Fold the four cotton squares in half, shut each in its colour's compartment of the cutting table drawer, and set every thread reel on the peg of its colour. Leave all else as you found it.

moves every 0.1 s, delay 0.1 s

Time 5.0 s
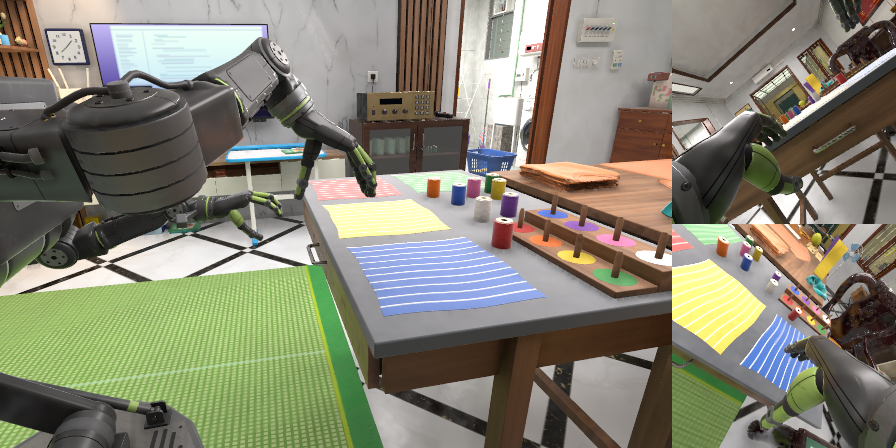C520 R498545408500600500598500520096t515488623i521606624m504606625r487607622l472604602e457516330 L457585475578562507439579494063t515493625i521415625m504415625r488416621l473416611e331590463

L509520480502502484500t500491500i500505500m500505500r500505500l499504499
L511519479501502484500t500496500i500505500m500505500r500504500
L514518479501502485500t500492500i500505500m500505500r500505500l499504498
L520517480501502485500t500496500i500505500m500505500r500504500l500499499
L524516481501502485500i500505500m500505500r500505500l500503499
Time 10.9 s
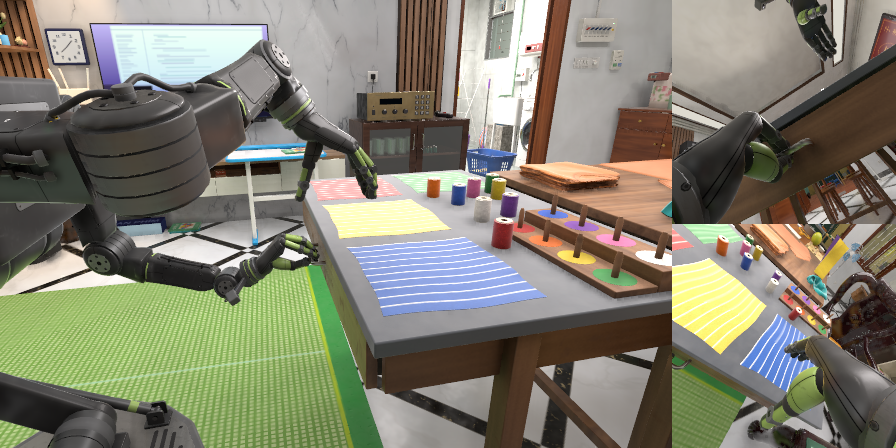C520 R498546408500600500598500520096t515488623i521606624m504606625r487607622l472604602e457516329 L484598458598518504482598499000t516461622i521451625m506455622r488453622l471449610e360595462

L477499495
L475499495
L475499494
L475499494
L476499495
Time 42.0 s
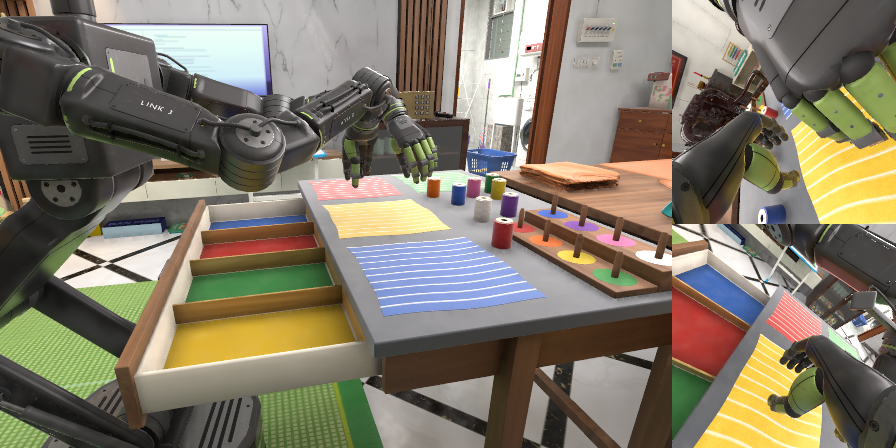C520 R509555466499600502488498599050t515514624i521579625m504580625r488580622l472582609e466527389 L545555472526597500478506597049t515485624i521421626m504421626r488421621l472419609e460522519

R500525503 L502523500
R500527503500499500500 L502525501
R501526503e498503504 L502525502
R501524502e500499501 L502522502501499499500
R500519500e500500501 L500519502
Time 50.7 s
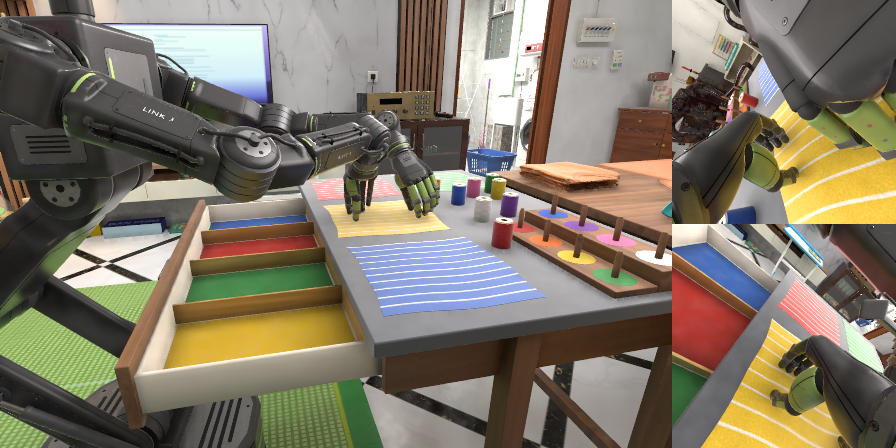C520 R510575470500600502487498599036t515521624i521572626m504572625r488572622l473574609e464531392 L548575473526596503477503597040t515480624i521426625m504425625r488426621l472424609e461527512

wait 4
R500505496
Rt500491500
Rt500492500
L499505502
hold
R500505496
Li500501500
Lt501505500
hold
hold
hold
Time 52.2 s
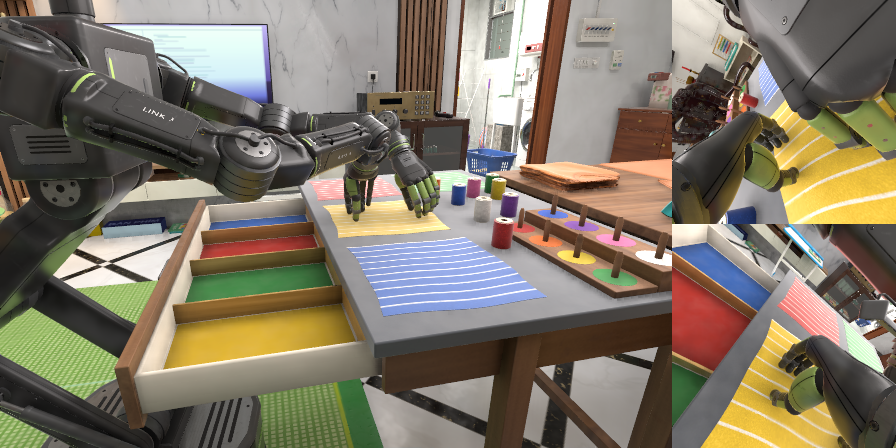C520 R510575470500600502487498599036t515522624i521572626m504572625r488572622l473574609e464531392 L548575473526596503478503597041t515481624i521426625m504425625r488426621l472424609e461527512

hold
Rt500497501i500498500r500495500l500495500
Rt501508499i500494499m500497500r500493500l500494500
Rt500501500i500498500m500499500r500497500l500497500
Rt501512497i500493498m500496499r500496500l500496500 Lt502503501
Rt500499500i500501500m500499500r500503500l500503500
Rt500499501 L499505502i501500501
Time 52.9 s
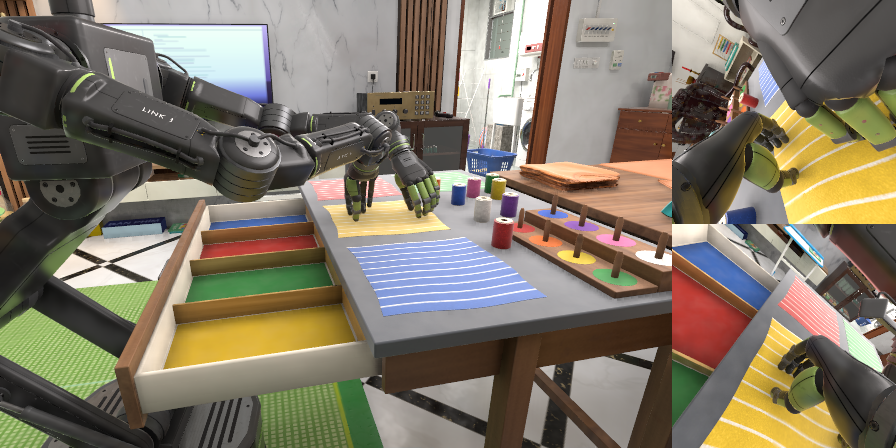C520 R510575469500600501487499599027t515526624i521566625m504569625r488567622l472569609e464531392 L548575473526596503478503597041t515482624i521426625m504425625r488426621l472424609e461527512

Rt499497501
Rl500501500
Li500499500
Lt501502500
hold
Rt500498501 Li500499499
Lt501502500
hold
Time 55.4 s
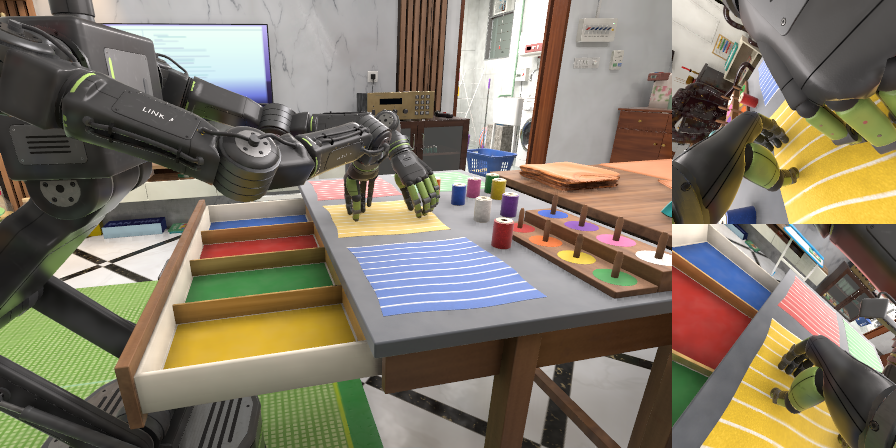C520 R510575469499600502487498599030t515524624i521569625m504569625r488570622l472572609e464531392 L548575473526596503477503597041t515481625i521426626m504425625r488426621l472424609e461526512

L499504502t501500499
R500505499
L499505501i500500499
hold
R499504498
Lt500500501
Rt499499500
Li500501500
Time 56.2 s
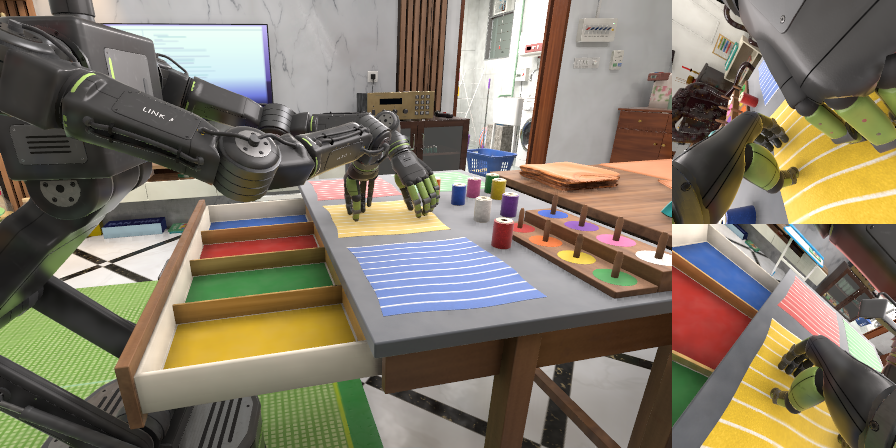C520 R510575469500600501487498599030t515524624i521569625m504569625r488570622l472572609e464531392 L548575473526596503477503597040t515481624i521425625m504425625r488426621l472424609e461526512

R500505498 Li500501501
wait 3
Li500499500
R499504499
Rt499498501 Lt500501500
hold
Rt499499501
hold
R500505498
Rt500502500r500495500l500495500 Lt499501501
Rt501508498i500497499m500498499r500494500l500494500
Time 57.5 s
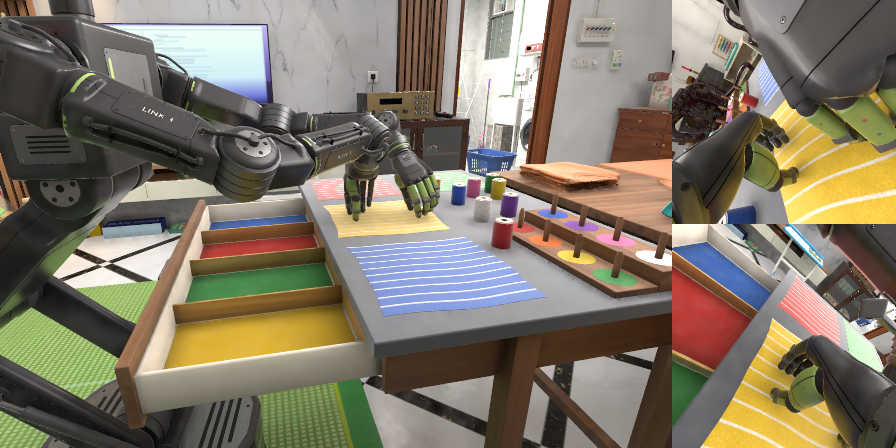C520 R510575469500600501487498599030t515525625i521569625m504569625r488569622l472571609e464531392 L548575473526596503477503597040t515481624i521426625m504425625r488426621l472424609e461526512

R500504499t500502500i501500500m500499500r500497500l500497500 Li501498500
Rt501509498i500497500m500498500r500497500l500498500 Li500499500
Rt501516496i500494499m500497499 Li500501500
R499504500t502523493i499490497m500495498l500498500 Li500501500
Rt499497501i500501501m500500501r500503500l500503500 Lt500500499
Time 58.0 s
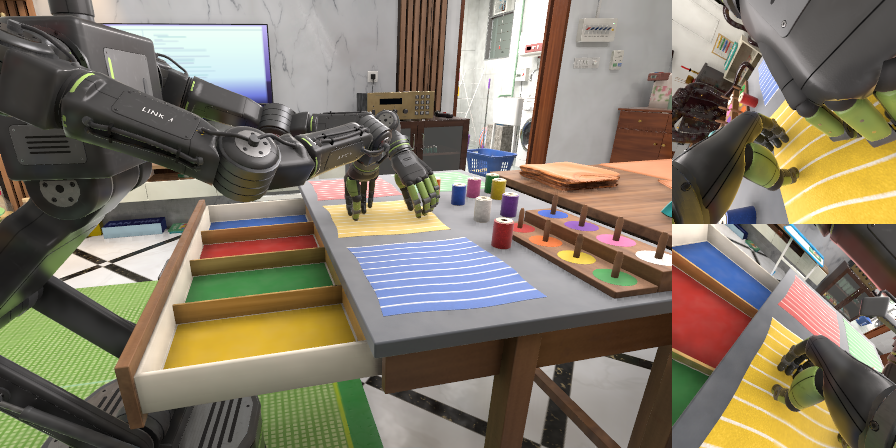C520 R510575469499600501487498599011t516539621i521562624m504565624r488564622l472566609e464531392 L548575473526597504477502597040t515481625i521426625m504425625r488426621l472424609e461526512

Rt499488503 L499504501
R500503499i501507502m500503502 L499504501
Rt499490502i501507501
Rt499490502m500503501 L499504501t499500500
Rt499489502i500506501m500504501
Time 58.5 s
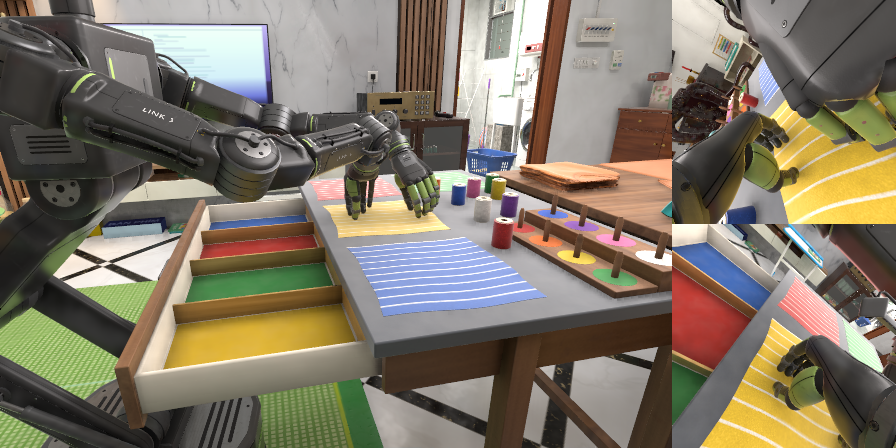C520 R510575470499600502487498599018t516533623i521566625m504566625r488567622l472569609e464531392 L548575473526596503477503597040t515481624i521426625m504425625r488426621l472424609e460527512

Rt499488502
Rt499488502i500503501m500503501 L499505501
Rt499488502
Rt499488502
Rt499488502i500501501 Li500501500
Rt499488502
R500505496t499488502
R500505496t499488502i500500499m500499500
hold
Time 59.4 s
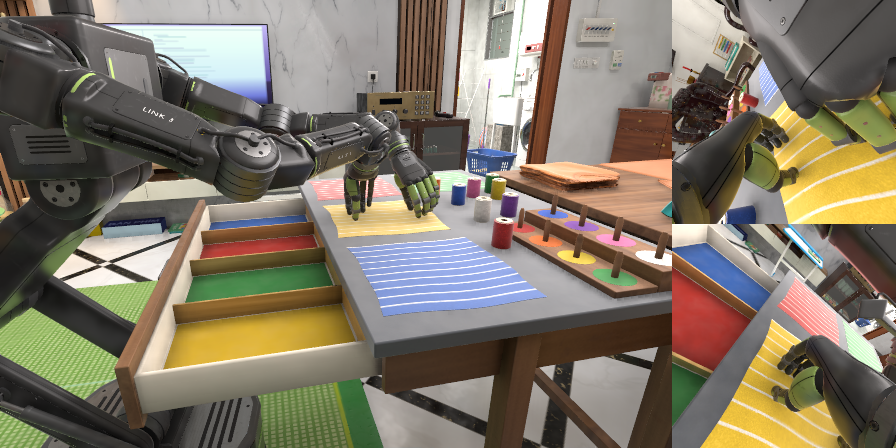C520 R510575470499600502487498599027t515527624i521569626m504569626r488567622l472569609e464531392 L548575473526596503477503597040t515481624i521425625m504425625r488426621l472424609e460527512

Ri500499499m500498499 Lt500501501
Ri500499500
R500505496t500489501
Ri500499500
L500504501
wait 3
Lt500502500
hold
hold
Rt501491501 Li500499500
L499505501
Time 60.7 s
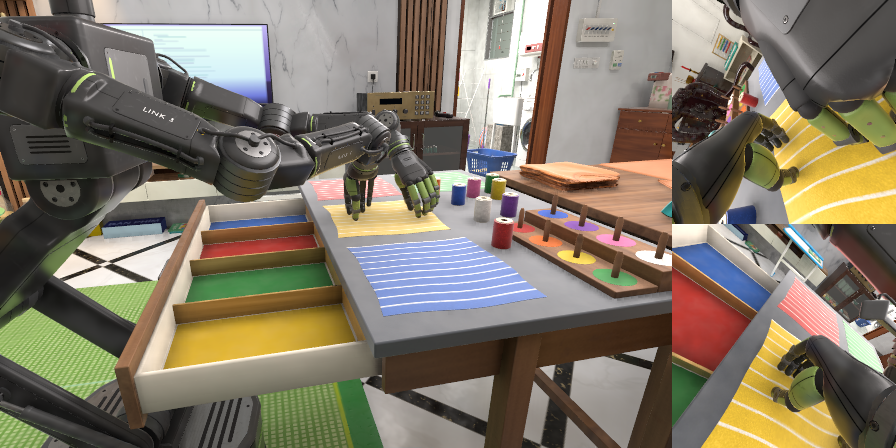C520 R510575470500600502487498599026t515526624i521567625m504567625r488567622l472569609e464531392 L548575473526597503477503597040t515481624i521426625m504425625r488426621l472424609e461526512

hold
hold
Lt499503500
Rt501491501
L499504500
hold
R500505496 L499505501
hold
Rt501492501
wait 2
L499504501
hold
Li500498500
L499505501i500498501
hold
Rt501496501r500497500l500496500
Rt501508498i500494498m500498499r500495500l500494500
Rt500502500i500497500m500498500r500498500l500498500 Lt501501500
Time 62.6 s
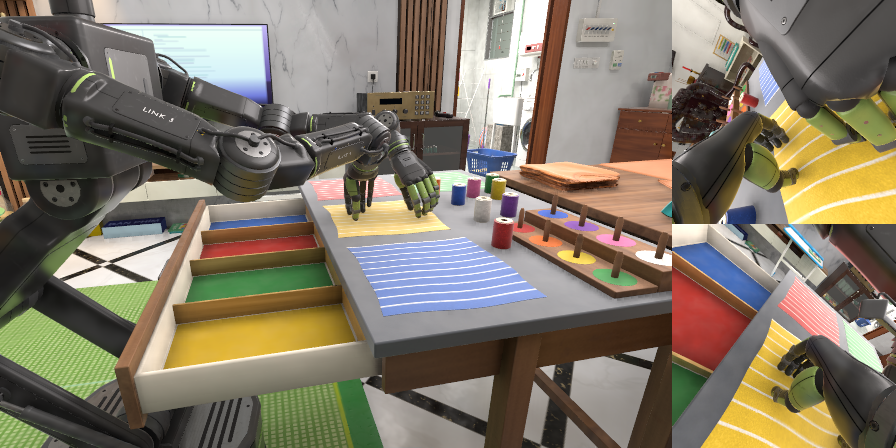C520 R510575470500600502487498599024t515528624i521566625m504566625r488565622l472566610e464531392 L548575473526596503477503597041t514482624i521426626m504425625r488426621l472424609e460527512

Rt501513497i500493498m500497499r500497500l501497500 Li501498500
Rt503525491i499488496m500494498r500498500
Rt500503500i500499500m500499500r500497500l500497500 Lt501500501i501497500
Rt501507498i500497500m500497500r500497500l500497500 L499504500
Rt498485505i501508503m500503502r500503500l500503500
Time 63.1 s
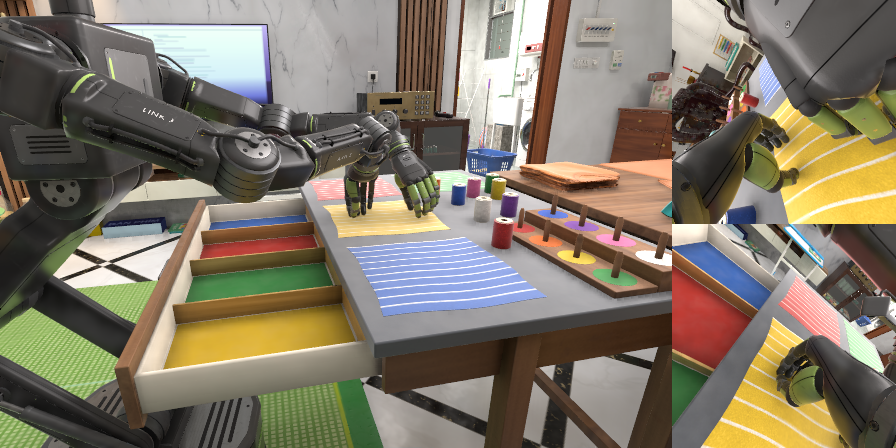C520 R510575469500600502487498599004t516540621i521557623m504562623r488561622l472563610e464531392 L548575473526596503477503597041t515481625i521425625m504425625r488426621l472424609e460527512

R500503499t499489503i500508502m500504502 L499505500t501500500
R500504499i500510503m500504503
Rt499490503i500510503m500504503
Rt499489502i500509502m500504502 L499504501
Rt499490503i501508502m500505502 Li499500500
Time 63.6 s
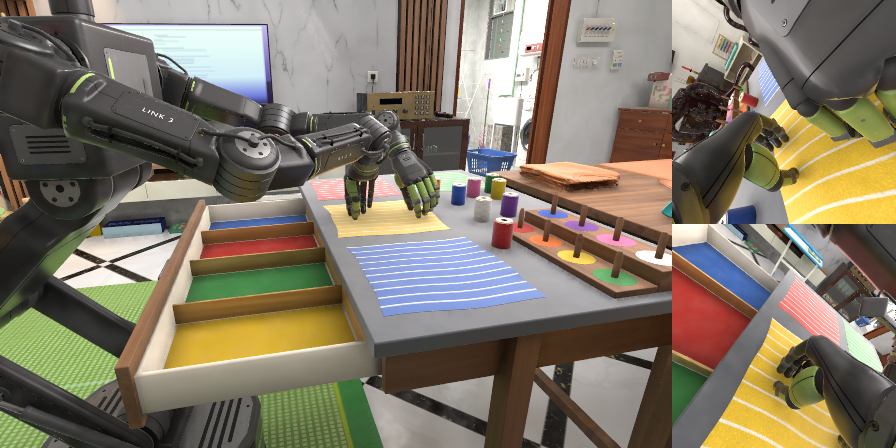C520 R510575469500600502487498599014t515534623i521563625m504562625r488565622l473566610e464531392 L548575473526596503477503597042t515481625i522424625m504425625r488426621l472424609e461527512

R499505498t499489502i501508501 L499505500t501499500
R499504498 Li499501500
Rt499489502m500504501
Rt500489502i500502501
Ri500499500
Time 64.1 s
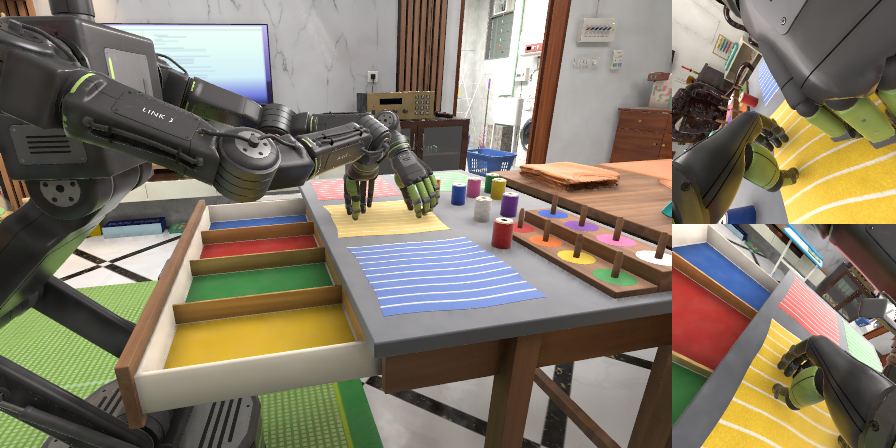C520 R510575470500600502487498599022t515531624i522570626m504565626r488565622l473566610e464531392 L548575473526596503477503597042t514481625i521424625m504425625r488426621l472424609e461527512

Li500502500
Ri500498499
Rt500490501i500497499m499501500
Ri500497499 Lt502498500
R500504497 Li501503500
Rm500499500
hold
R500505496t501491502 L499504501
Rt501492502
hold
Rm501499500 L499505500t502497499i500503499
R500505496
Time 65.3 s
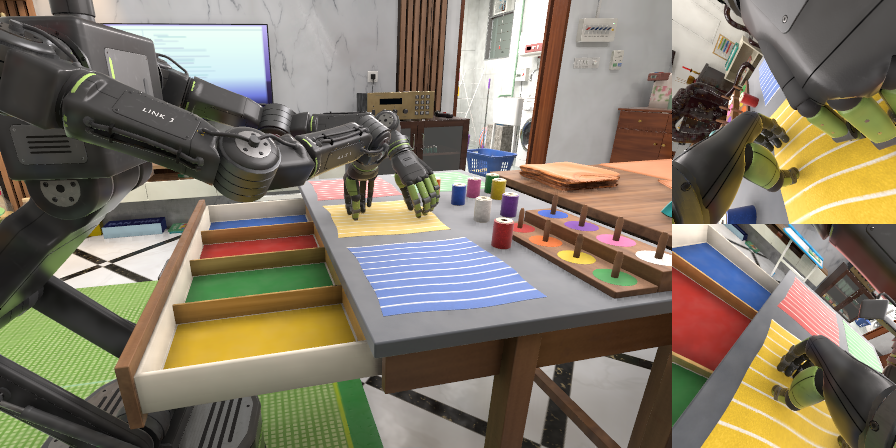C520 R510575470500600502487498599021t515529625i521565625m504565626r488565622l473566610e464531392 L548575473526596503477503597040t515481624i521427625m504425625r488426621l472424609e461527512

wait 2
R500504496
Rt501492501
R500505497 Lt501496500
L499505500
Lt501496501i499501501
hold
Rt501493502 L499505500
L499505500
Li500499500
Rt501494501
R500504496
L499504500t501497499i500499500
R500505497
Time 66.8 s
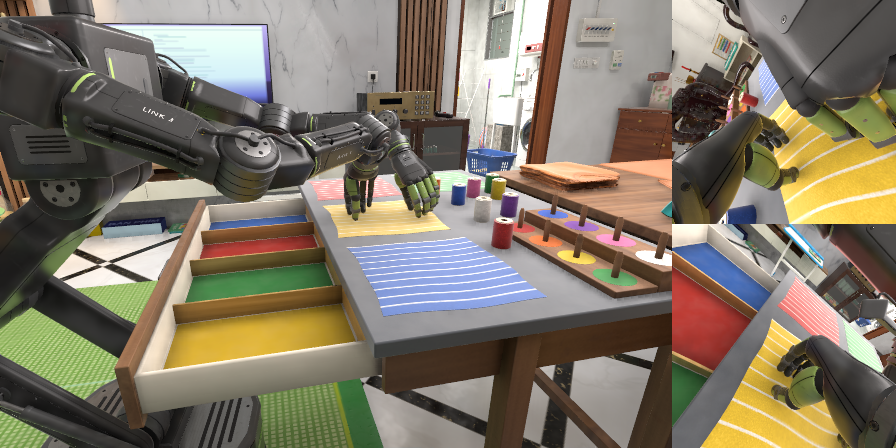C520 R510575470500600502487498599021t515529625i521565625m504565626r488565622l473566610e464531392 L548575473526597504477503597039t515480625i521427626m504425625r488426621l472424609e461526512

Li501499499
Lt501499499
R500504497 L499504500i501498500
Lt501500500
L499505499t501501500
Rt500498500i500499500m500499499r500497500l500497500 Lt501501501
Rt500508498i499497500m500497499r500495500l500495500 L499505500
Rt500502500r500498500l500498500 Lt501501501i500497501
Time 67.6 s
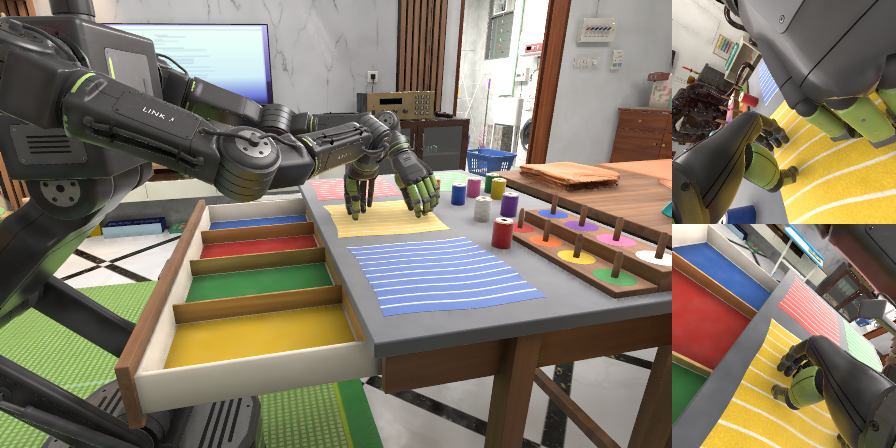C520 R510575469500600502487498599019t515530624i521564625m505564625r488562622l472564610e464531392 L548575473526596503477503597038t515479624i521427625m504425625r488426621l472424609e461527512

R499504498t501511497i500496499m500497499r500497500l500498500 L499505500
Rt502521493i500491497m500495498l500498500 Lt501502500
Rt500506499i500498500m500499500r500497500l500497500
R500503500t501509497i500496499m500498500
R500503499t498487504i500505502m499503502r500503500l500503500 L499504501
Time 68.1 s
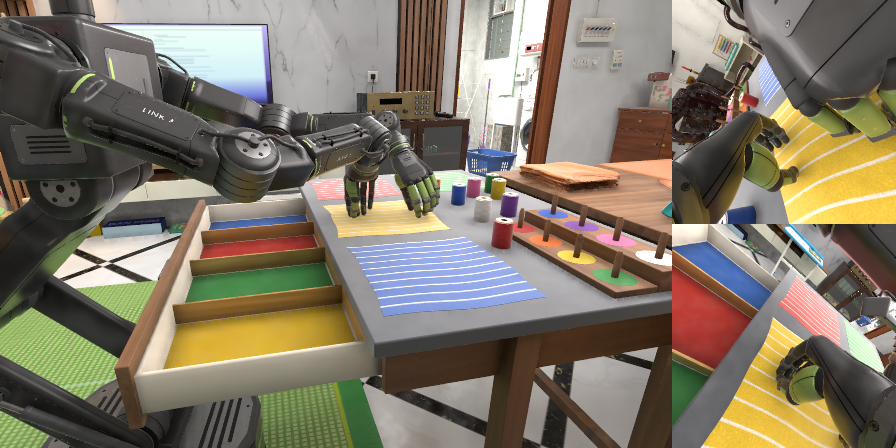C520 R510575469499600502487498599000t516543621i521557624m504559624r488559622l472560610e464531392 L548575473526596503478503597039t515480624i521427625m504425625r488426621l472424609e461527512

Rt499489503i500506502m499504502 Li500497500
Ri500508503 Lt500502501
R500504498t499490503i500508503m500505503 L499505500i500497500
Rt499490502i501508502 Lt500503501
Rt499489502i501508502m500504502 Li500501500
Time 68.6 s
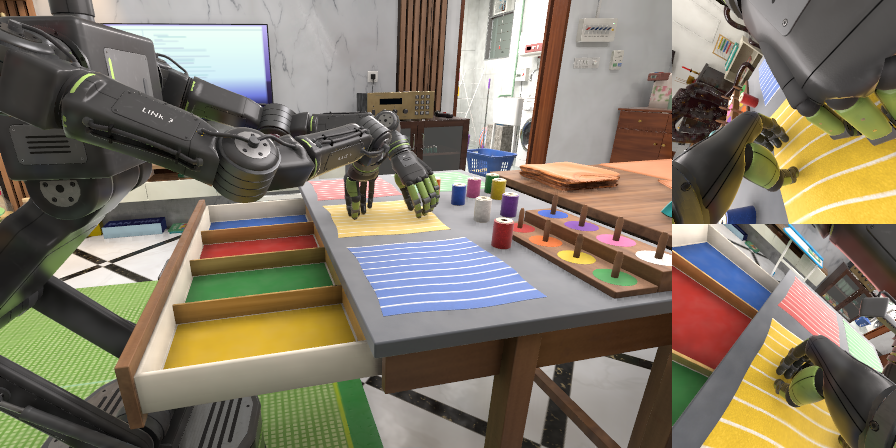C520 R510575469500600502487498599009t515536623i521560625m504561625r488562622l472564610e464531392 L548575473526596503477503597041t515480625i521424625m504425625r488426621l472424609e461527512

Rt499490502i501508502
R499504499t499490502m500504501 Li500502500
hold
Rt499491502m500503501 Li500502500
Ri500505501
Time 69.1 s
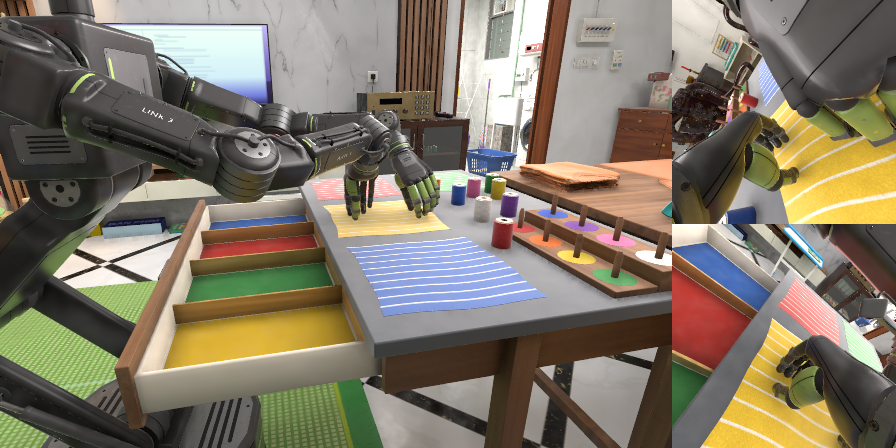C520 R510575469499600502487498599017t515532624i521564626m504564626r488562622l472564610e464531392 L548575473526596503477503597040t515481625i521426625m504425625r488426621l472424609e461527512

hold
R500504498i500503500m500501500 L499504502t501502500
hold
Rt500492501m500501500 L499505502
Ri500497499m500499499
Rt500493501i500496499m500498499
hold
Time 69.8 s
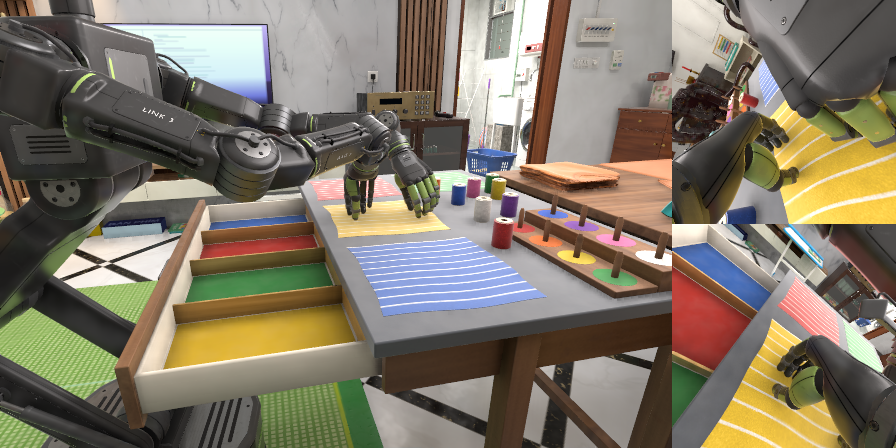C520 R510575470499600502487498599018t515531624i521564626m504563625r488562622l472564610e464531392 L548575473526596503477503597040t515481624i521426625m504425625r488426621l472424609e461527512

Ri500498500
Rt500494502m500499500
hold
hold
R500505497
Rt500494501
Lt501503500
R500504497
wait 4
R500505498t500494500
L499506502
R500504497 Lt501502501
L499505502
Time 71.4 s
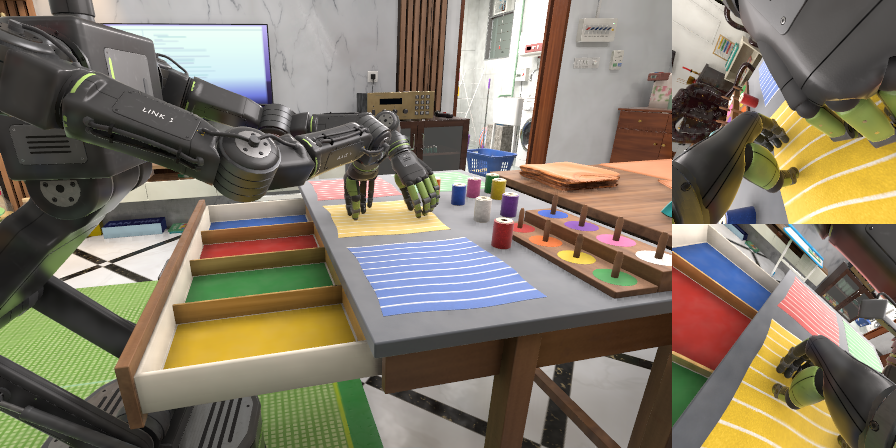C520 R510575470500600502487498599016t515531624i521562626m504562625r488562622l472564610e464531392 L548575473526596503478503597040t515481624i521426625m504425625r488426621l472424609e460527512

hold
R500504498
Rt501495502
R500505497 L499505501
Rt501496502
R500505497
R500504498 Lt501503500
Li500499500
Rt500495501
Rt500499500i500499500r500495500l500495500
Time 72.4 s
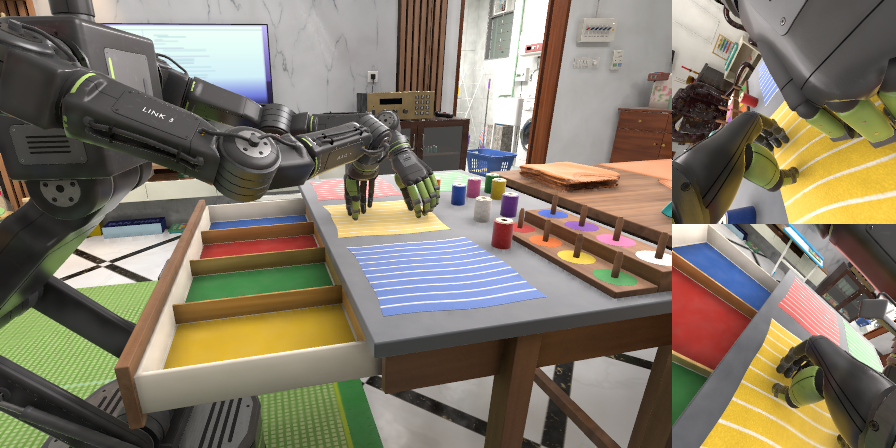C520 R510575470499600502487498599016t515532625i521562626m504562625r488562622l472564610e464531392 L548575473526596503477503597040t515481624i521426625m504425625r488426621l472424609e461527512

Rt500508498i500496499m500498500r500494500l500494500
Rt500502500i500499500m500499500r500497500l500497500
Rt501511497i499495498m500498499r500498499l500498500
Rt501518493i499491497m500496498r500498500l500499500
Rt500505499i500498500m500499500l500498500
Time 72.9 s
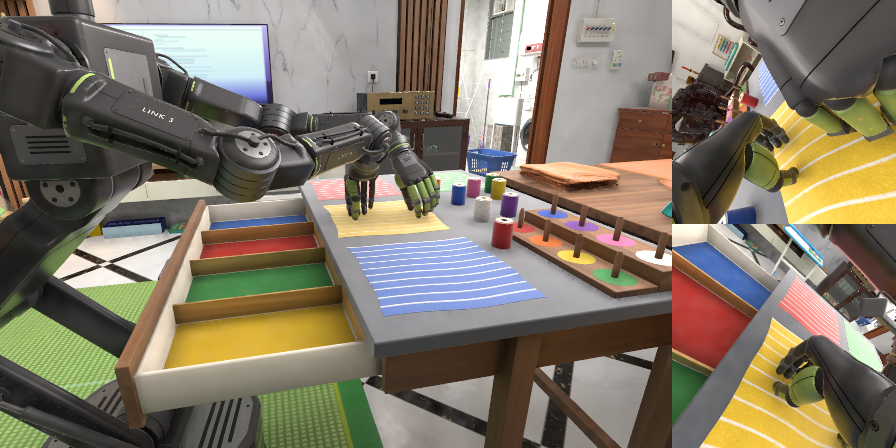C520 R510575469499600501487499599004t516539623i521556624m504560624r488557622l472559610e464531392 L548575473526596503478503597040t515481624i521427625m504425625r488426621l472424609e461527512

R499502500t500507498i500497500m500498500r500498500
R499502499t501507498i500497499m500498500 Li500498501
R499503499t501508498m500497500r500498500l500498500
Rt500491503i500506502m500501502r500505500l500504500
R499504498i500507502m500502502
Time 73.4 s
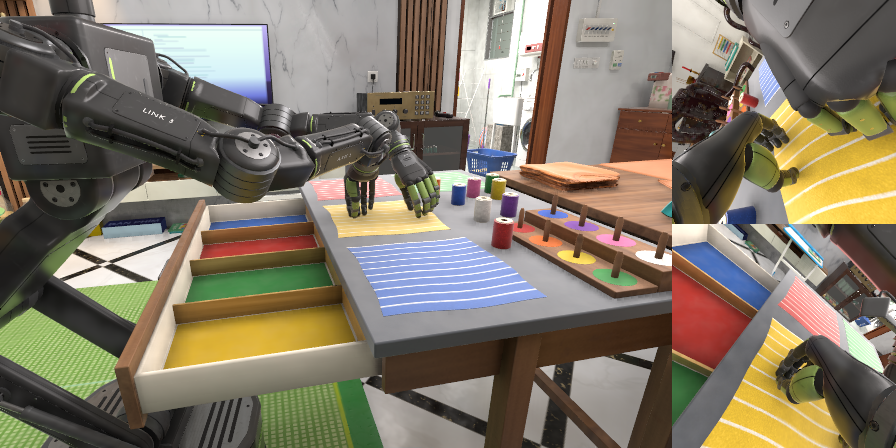C520 R510575470500600502487498599000t515544622i521555624m504557624r488555622l472557610e464531392 L548575473526596503478503597041t515481624i521426626m504425625r488426621l472424609e460527512

Ri501507502m500503502 Lt500502501i500498500
Rt500491502i501507502
Rt499491502m500504502
Rt499490502
R499504499t499490502i500506502m500504501
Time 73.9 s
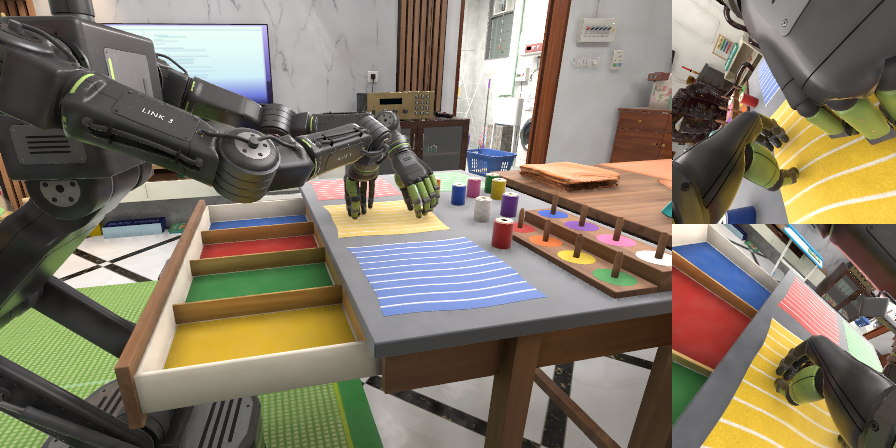C520 R510575469500600502487498599005t515538623i521558625m504558625r488560622l472561610e464531392 L548575473526596503477503597041t515481625i521425626m504425625r488426621l472424609e461527512

Rt499490502m500504501 Li500501500
Rt499490502m500504501
Lt500501500
Rt500491502
R500504498i501505501 L499504502i500501499
hold
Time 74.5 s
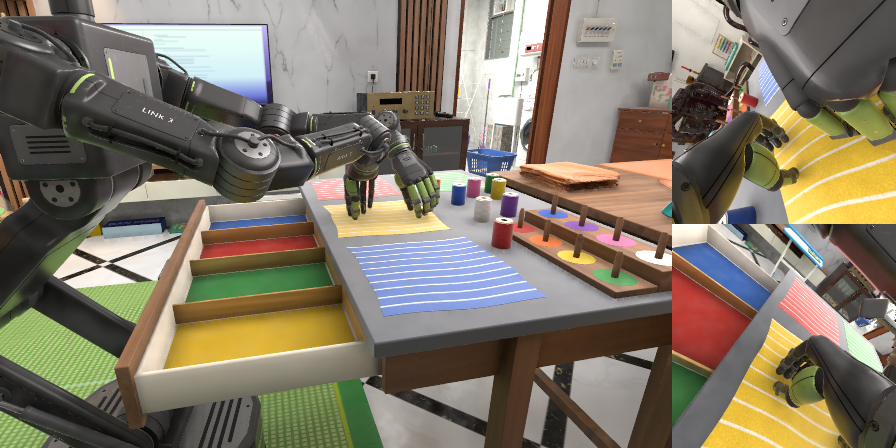C520 R510575470499600502487498599011t515534624i521560626m504561626r488560622l472561610e464531392 L548575473526596503477503597041t515481625i521425626m504425625r488426621l472424609e461527512

Ri501505501m500500501 L499505501
hold
Ri500503500
Ri500501500m500500499 Lt501501500i500500501
L500504501
Ri500497500
